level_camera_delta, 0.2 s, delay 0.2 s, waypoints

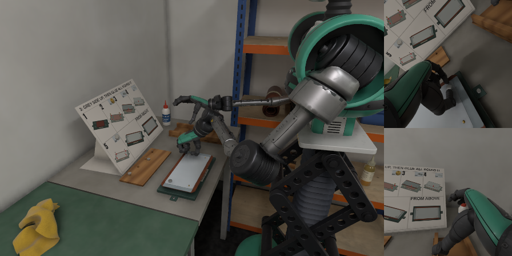R -53 455 1150, -79 58 -19, -56 -57 59, 96, tips 15 -23 117, 21 97 124, 4 111 124, -13 106 120, -28 114 95. L -19 554 912, -1 100 0, 92 1 -40, 7, tips 18 -30 106, 19 -60 108, 7 -44 63, -10 -43 56, -22 -42 51. Base. Camera 579, 0 43 90, 100 1 0

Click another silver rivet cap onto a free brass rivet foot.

R501500500t500500500i500500500m500499500l500500500 L491478495500500500507t500503500i499493500m499501509r501503504l501502505 B500500500
